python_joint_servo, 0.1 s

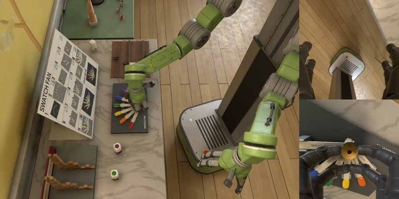R joints -18 19 20 54 143 113 61, 551 -43 837, 0 0 -100, -18 98 0, 20, tips 18 -17 131, 18 19 131, -18 6 131, -18 -5 131. L joints 38 -36 82 72 64 -144 150, 387 397 1014, 16 -2 -99, 61 -79 12, 126, tips 18 74 147, 18 -74 147, -18 -74 147, -18 74 147. Torso joints 794. Base. Camera 704 535 1898, -18 -48 -86, -95 32 2
right.servo_j([-0.317, 0.325, 0.349, 0.943, 2.494, 1.972, 1.056])
right.gripper.move(0.020)
right.move_thumb(0.018, -0.017, 0.131)
right.move_index(0.018, 0.019, 0.131)
right.move_middle(-0.018, 0.006, 0.131)
right.move_ring(-0.018, -0.005, 0.131)
left.servo_j([0.659, -0.634, 1.431, 1.259, 1.115, -2.508, 2.618])
left.gripper.move(0.126)
left.move_thumb(0.018, 0.074, 0.147)
left.move_index(0.018, -0.074, 0.147)
left.move_middle(-0.018, -0.074, 0.147)
left.move_ring(-0.018, 0.074, 0.147)
torso.move(0.794)
base.move(0.000, 0.000, 0.000)

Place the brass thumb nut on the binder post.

right.servo_j([-0.303, 0.332, 0.314, 0.979, 2.485, 1.986, 1.506])
right.gripper.move(0.005)
right.move_thumb(0.018, -0.010, 0.127)
right.move_index(0.018, 0.007, 0.125)
right.move_middle(-0.018, -0.005, 0.124)
right.move_ring(-0.018, 0.006, 0.123)
left.servo_j([0.659, -0.633, 1.431, 1.258, 1.115, -2.509, 2.618])
